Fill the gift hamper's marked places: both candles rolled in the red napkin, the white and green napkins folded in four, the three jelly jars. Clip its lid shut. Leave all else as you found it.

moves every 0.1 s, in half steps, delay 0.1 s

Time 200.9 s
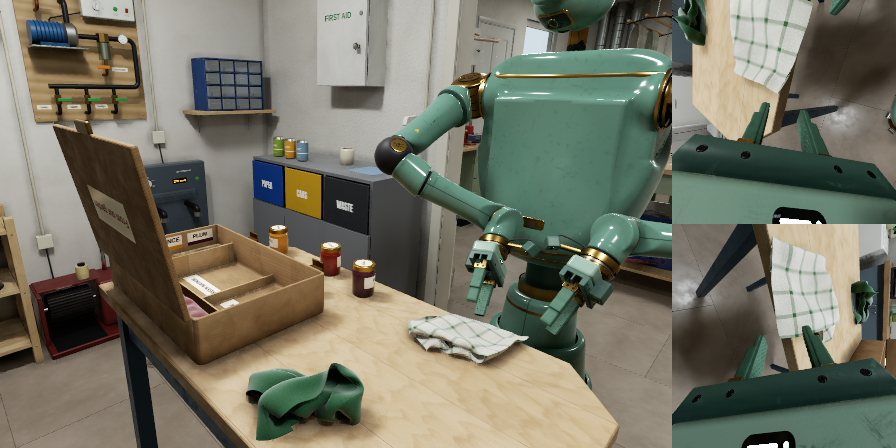C517 R575602451459563434452424456050e538534509 L600599428438573471554567551040e697549408

R512512479492500510500 L505498495
R509510484494500508500
R505506487495500505500
R493504485497500503500
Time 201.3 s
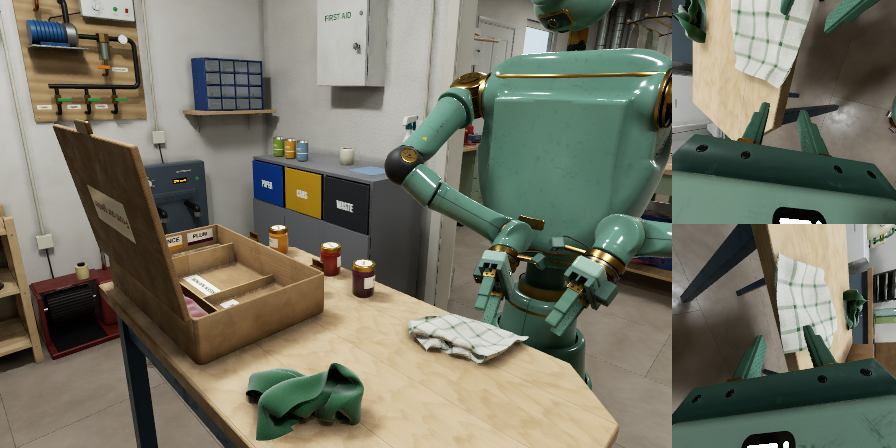C517 R577605446455556430458418461053e543539507 L601599426437573471554567551040e699548408

R483502481498500500504
R477500481
R479498480e491494504
R485496487500500500497e490500510
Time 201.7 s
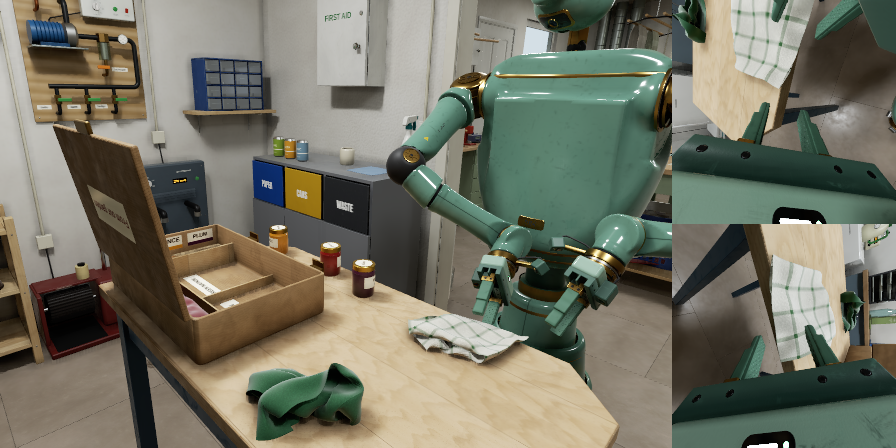C517 R575606442454554430459417463057e544538506 L601599426437573471554567551040e699548408

R490492494500500500491e492502512
R495488497e494498508
R500486500500500500490e495496503
R502486502e494498501
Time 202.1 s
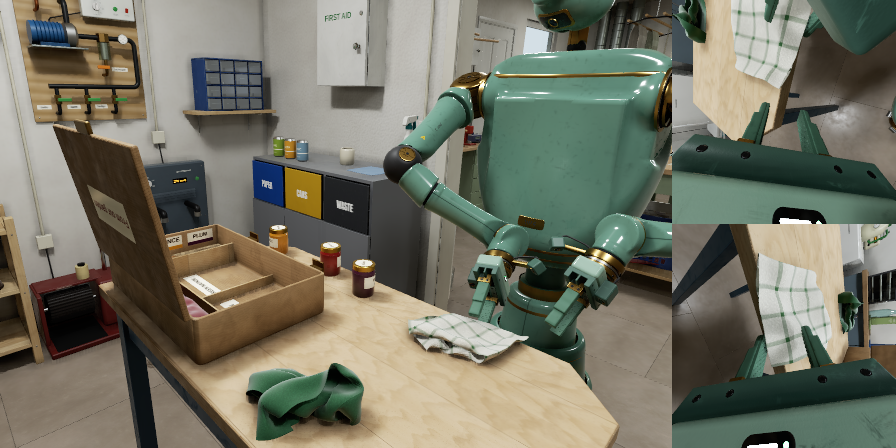C517 R572604440454554430459417463048e542538508 L601599426437573471554567551040e699548408

R502488502500500500488
R505492503
R502490502498500502487
R503498503
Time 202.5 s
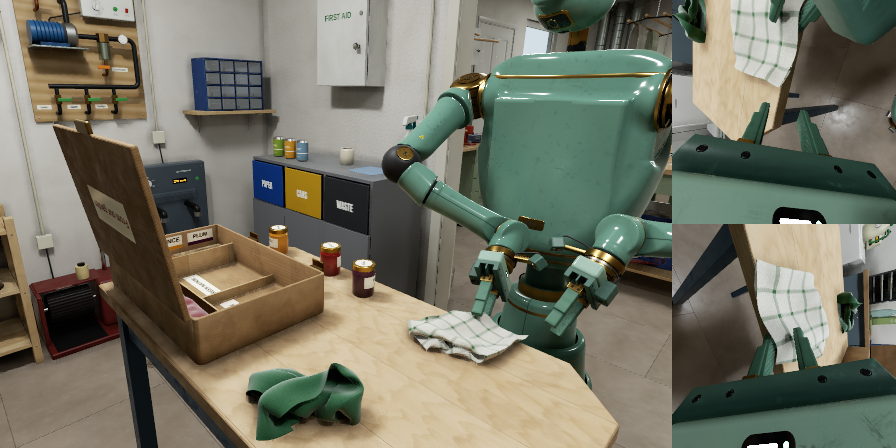C517 R573602441455555430458417462026e541538508 L601599426437573472554567551040e699548408

R503504503500500500493
R503508503
R505508503500500500495
R505506503
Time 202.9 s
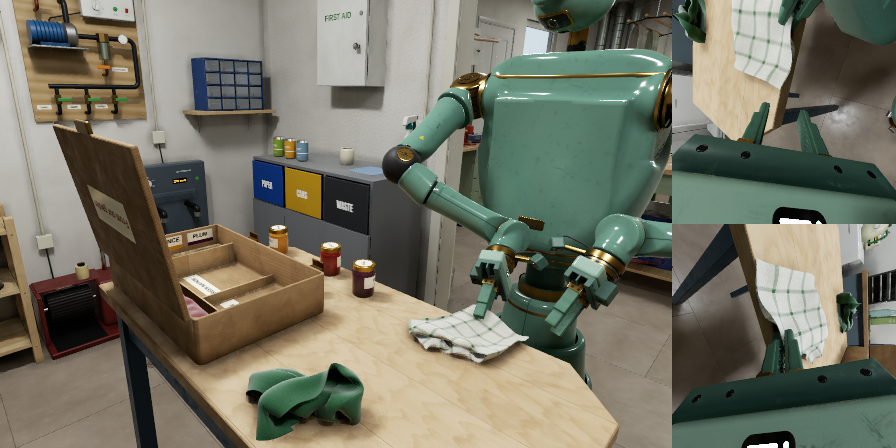C517 R573603441454555430458417462004e542538508 L601599426437573471554567551040e699548408

R503504503
hold
R500504502
hold
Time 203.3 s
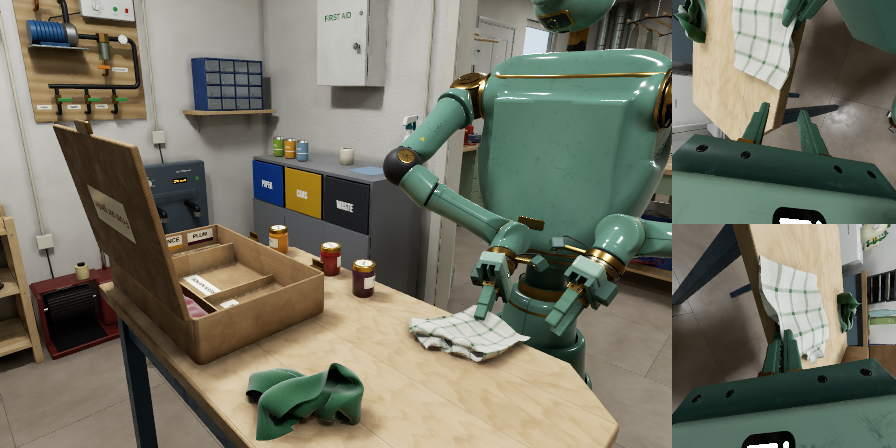C517 R574603442454554430459417463002e542539509 L601599426437573471554567551040e699548408

hold
R505502505
R508502508
R510500510
